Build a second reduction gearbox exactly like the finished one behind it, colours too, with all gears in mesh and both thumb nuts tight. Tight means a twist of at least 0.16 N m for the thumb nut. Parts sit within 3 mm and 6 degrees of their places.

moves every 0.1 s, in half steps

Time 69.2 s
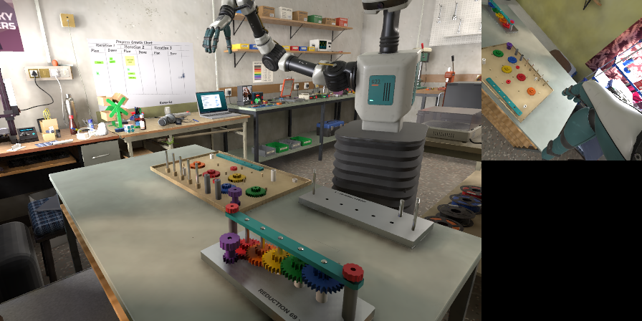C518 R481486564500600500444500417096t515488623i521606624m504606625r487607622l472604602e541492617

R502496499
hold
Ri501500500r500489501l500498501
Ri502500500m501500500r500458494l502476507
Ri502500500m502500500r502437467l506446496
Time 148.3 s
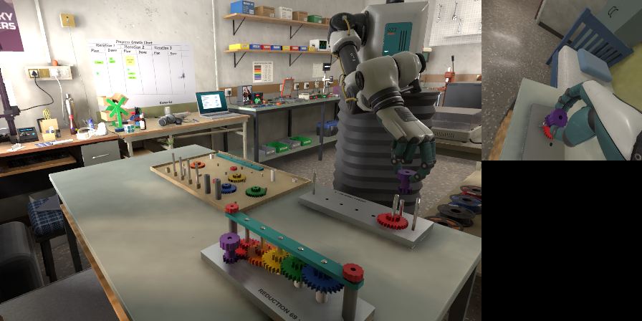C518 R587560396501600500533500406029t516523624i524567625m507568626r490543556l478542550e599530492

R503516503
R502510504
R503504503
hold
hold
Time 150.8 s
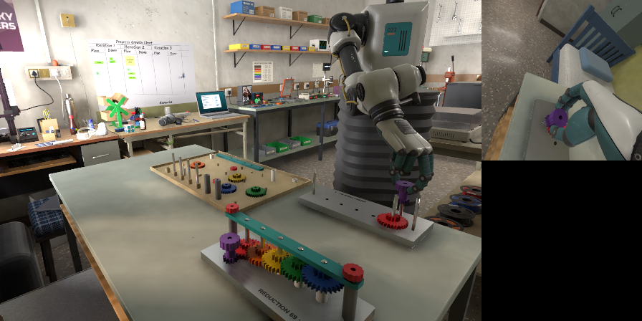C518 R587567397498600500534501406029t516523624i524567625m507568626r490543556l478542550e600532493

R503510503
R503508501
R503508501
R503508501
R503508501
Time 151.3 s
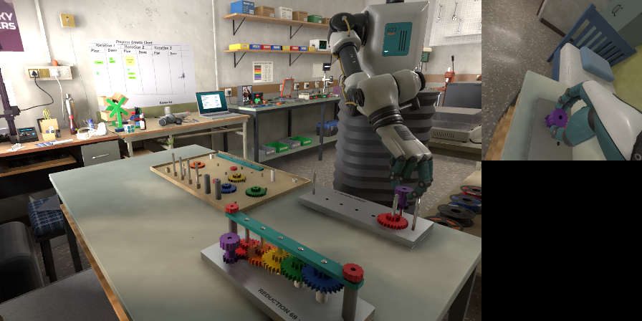C518 R588570397498600500534501406029t516523624i524567625m507568626r490543556l478542550e600532494

R502508499
R503508501
R503508501
R503510503
R503508501
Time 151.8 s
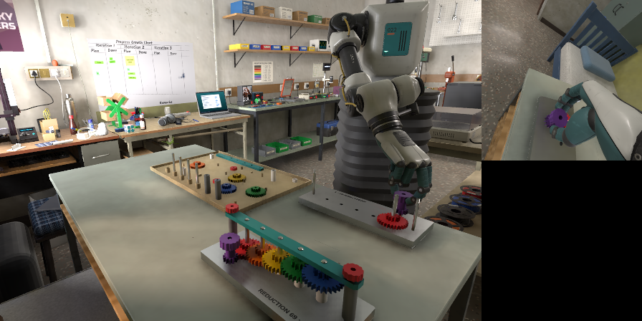C518 R588573397498600500534501406029t516523625i524567625m507568626r490543556l478542550e600533494

R503506501
R503504501
R503506501
R501506502
R501504502
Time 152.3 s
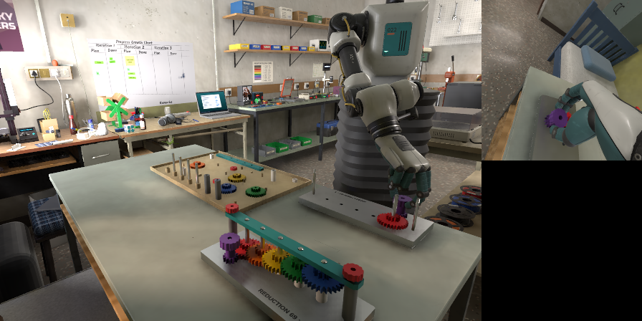C518 R587575397498600500534501406029t516523625i524567625m507568626r490543556l478542550e600533494

hold
R503500501
Rt501514496m499493497
Rt501513497
R503496501t501516496i499493498m500492497
hold
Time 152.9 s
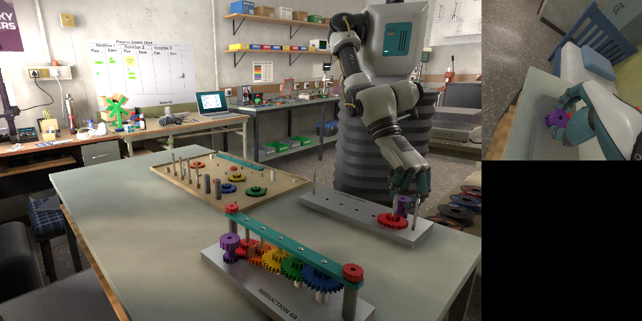C518 R587575397498600500534501406029t516523624i524567625m506567625r490543556l478542550e600533494

hold
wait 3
Rt501510498i499496499m500495498
Rt500502500i500499500m500499500
Rt500498500i500502500m500502500
Rt500496500i500504500m500504500
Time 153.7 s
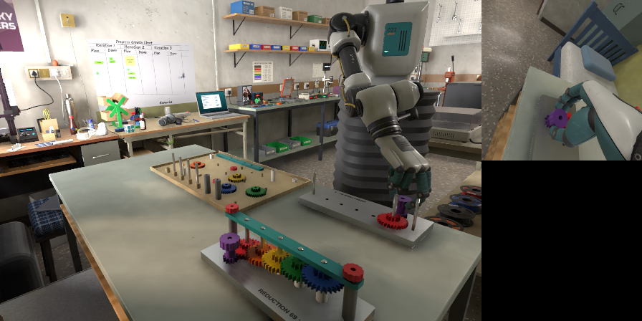C518 R587575397498600500534500406032t515521624i524568625m507569626r490543556l478542550e600533494

R501498502t500494500i500508500m500508500r500499501l500499501
Rm500507500r500500503l501497503
Rt500499500m500504500r500498506l500499504
Rr500499503l500499503
Rr500497504l500499505
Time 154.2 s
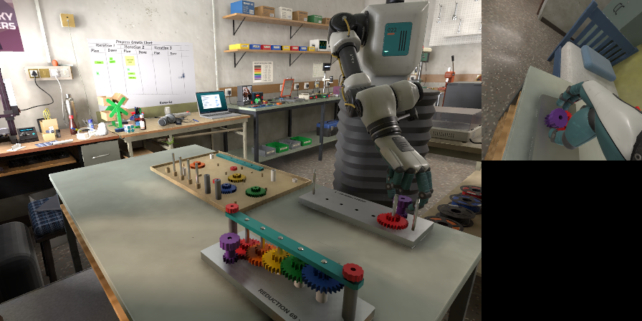C518 R587575397498600500534500406043t516518624i524576625m507576626r490541561l478540555e600533494

Rr500498504
R503494501l501500504
R503488501l501500502
R503480501r500501501
R503468501r500501501l500500501
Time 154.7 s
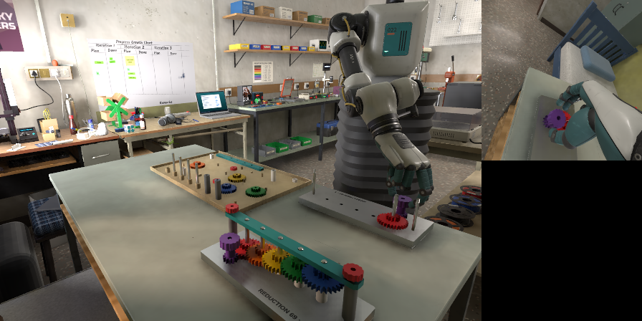C518 R587573397498600499534500406043t516518624i524576625m507576626r490540565l479539559e600533494

R503460501
R503454501r500500501
R503458501
R501468502
R501480502
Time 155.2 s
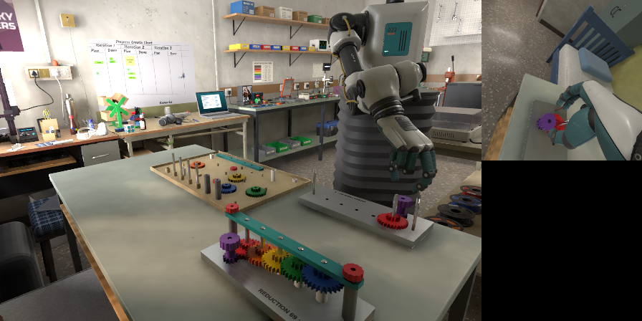C518 R587564397498600500534500406043t516518624i524576625m507576626r490540566l479539560e600531493

hold
hold
hold
R503492503
R503490503
R501486502
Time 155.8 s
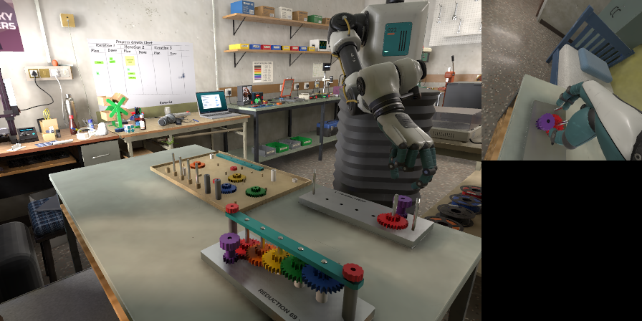C518 R587563397498600500534500406043t516518624i524576625m507576626r490540566l479539560e600531493

R499482503
R493476505
R488476507
R477480512500502500500
R468488517500506500500
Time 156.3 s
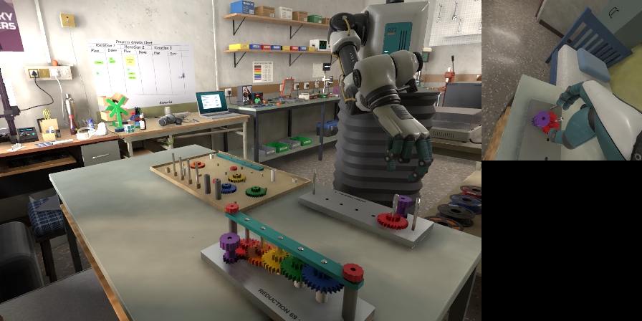C518 R584559398498600500534500406043t516518624i524576625m507576626r490540566l479539560e598531492

R460494523500512500500
R456496525500516500500
R454496525500518500500
R455498527500520500500
R455496527500520500500
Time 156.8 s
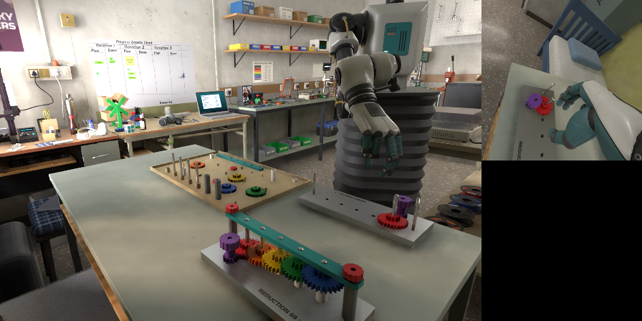C518 R573558404498600500521500402043t516518624i524576625m507576626r490540566l479539560e593535497

R453496528500520500500
R452494526500520500500
R452496526500520500500
R454494525500520500500
R452494526500520500500
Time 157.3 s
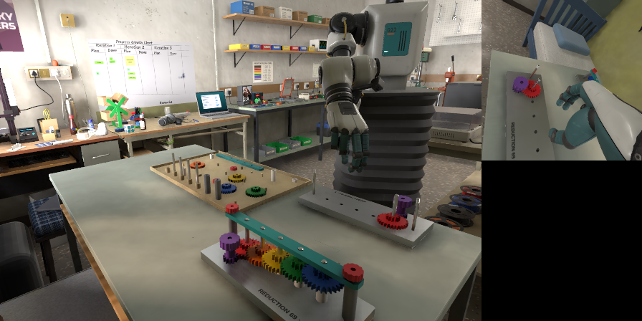C518 R560558410498600500503500400043t516518624i524576625m507576626r490540566l479539560e586539503

R452496526500520500500
R452498526500520500500
R454500525500520500500
R453498524500520500500
R453496522500520500500
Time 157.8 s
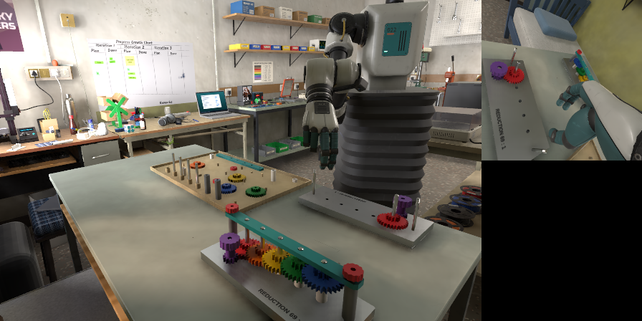C518 R547558417499600500485500401043t516518624i524576625m507576626r490540566l479539560e578541508

R452496520500520500500
R453496522500520500500
R451496522500520500500
R452496524498520501500
R452496524499520503500
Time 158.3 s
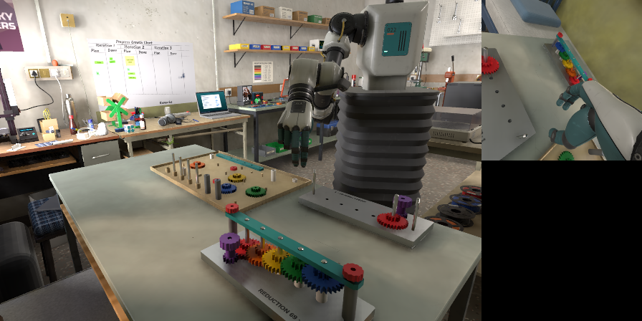C518 R534558422499600500468500405043t516518624i524576625m507576626r490540566l479539560e570541513

R452498526501520502500
R452498526500520500500
R452498526500520500500
R454496525500520500500
R455496523500520500500
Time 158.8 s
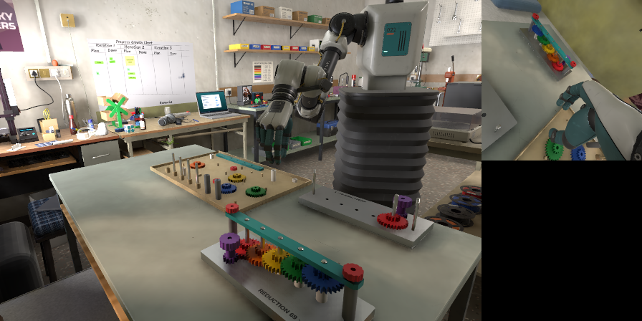C518 R522558428499600500451500413043t516518624i524576625m507576626r490540566l479539560e562540518

R455496523500520500500
R453496524500520500500
R454498525500520500500
R451498527500520500500
R451498527500520500500
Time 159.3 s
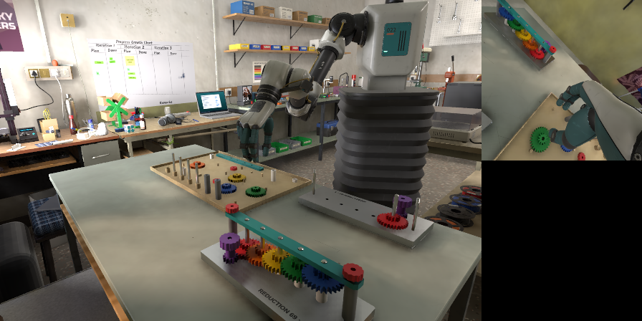C518 R509559434500600500436500423043t516518624i524576625m507576626r490540566l479539560e555538522

R451496527500520500500
R451494527500520500500
R451494527501520502500
R452494526501520502500
R455496527500520500500
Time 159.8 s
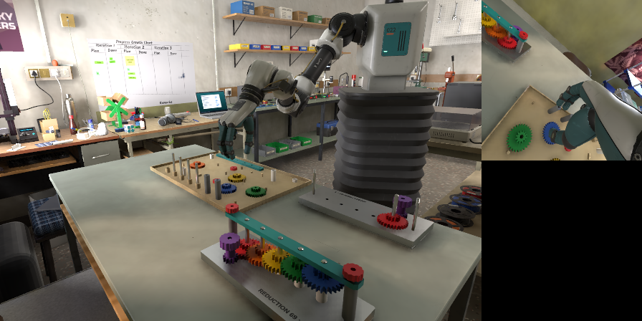C518 R496558441500600500424500435043t516518624i524576625m507576626r490540566l479539560e548534526

R454496525498520501500
R452496526498520501500
R450496525500520500500
R453496522500518500500
R453496522500518500500
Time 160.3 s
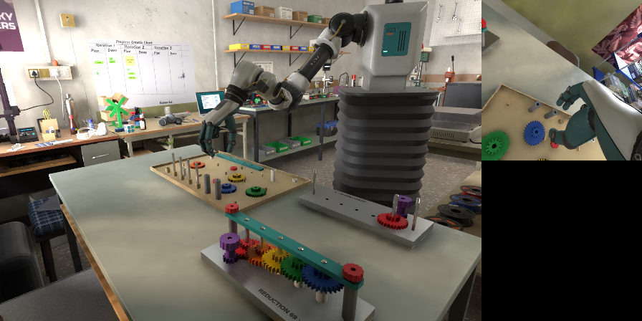C518 R483558447500600500414500450043t516518624i524576625m507576626r490540566l479539560e543530528

R454498525500514500500
R452500526501510502500
R456504525
R461504520
R466506518
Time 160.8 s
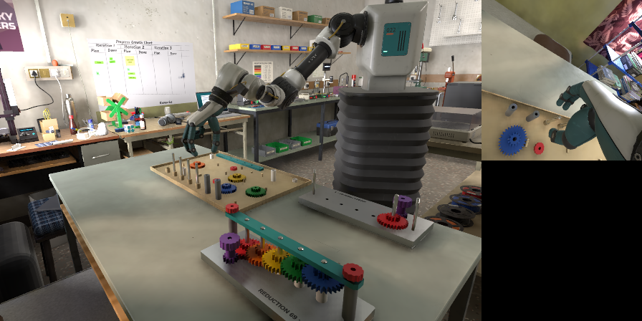C518 R471560452500600500410500456043t516518624i524576625m507576626r490540566l479539560e538526529

R472506516
R481506512
R487502510
R492500506
R496498502
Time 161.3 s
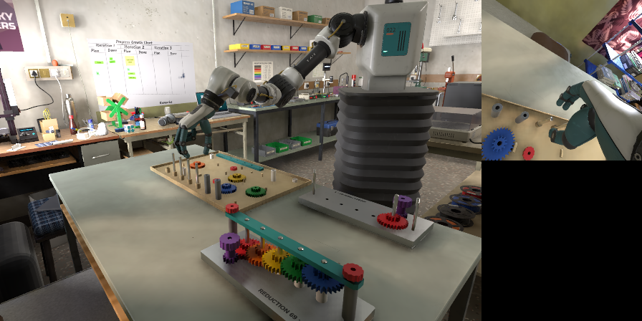C518 R465562455500600500410500456043t516518624i524576625m507576626r490540566l479539560e536525530

hold
R503498501
hold
hold
hold
Ri499501500m500499499
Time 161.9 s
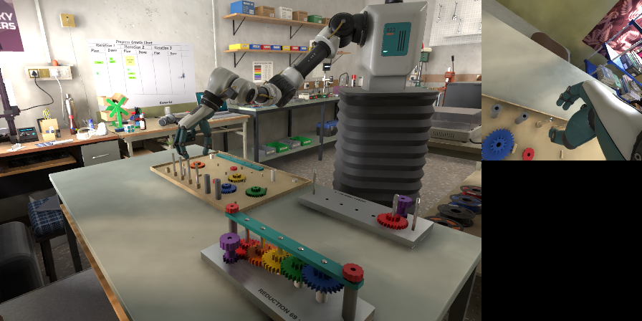C518 R465562455500600500410500456043t516518624i524576625m507576626r490540566l479539560e537525530

Rt499493501i498509501m499490495
Rt499482501i495520501m498475479
Rt500474499i495525499m499470460
Rt500477498i494520497m501480461
Ri495511497m501494475
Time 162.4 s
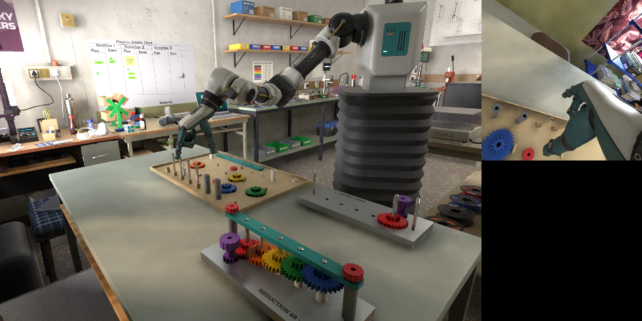C518 R465562455500600500410500456067t515491624i517603625m506544583r490540566l479539560e537525530

Rm501498491
Rm500499494
Rm500500495
R503498501t500516501i500488502
R503504503
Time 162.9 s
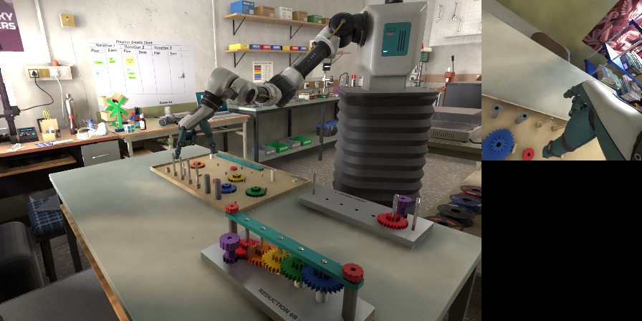C518 R465563455500600500410500456060t515496624i515599625m506544574r490540566l479539560e537525530

R505512502t500514501i500487501
R506520500t500512500i500489500
R507522497t500514500i500489500
R506524498t500513500i500489500
R504520500t500511500i500489500
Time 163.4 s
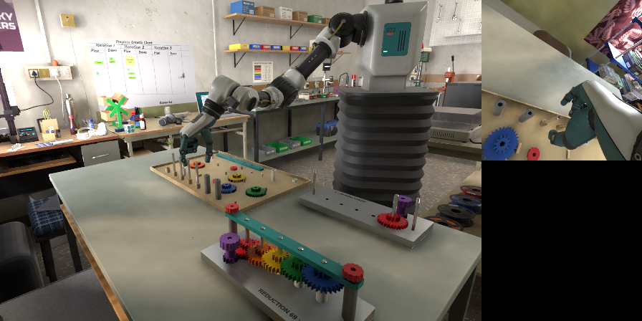C518 R466569455500600500410500456031t515517625i515581626m506544574r490540566l479539560e538527529

R504516500t500509500i500489500
R503510501t500508500i500488500
Rt500508500i500489500
Rt500503499i500494499r500500499l500500499
Rt500503500i500496500r499500500l500500499
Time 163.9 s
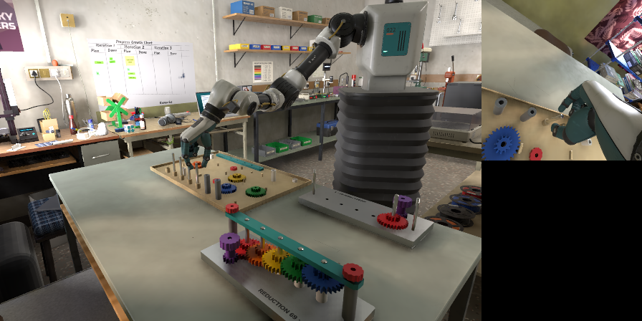C518 R466571454500600500410500456013t515527624i515566625m506544574r490540566l479539559e539527528

Rt500504499i500494499
Rt501510498i501488497m500500497r500501498l500500498
Rt500502499i500497499m500499500r501500500l500500501
R503496503t500498501i500504501m500500501r500500501
Ri499507502
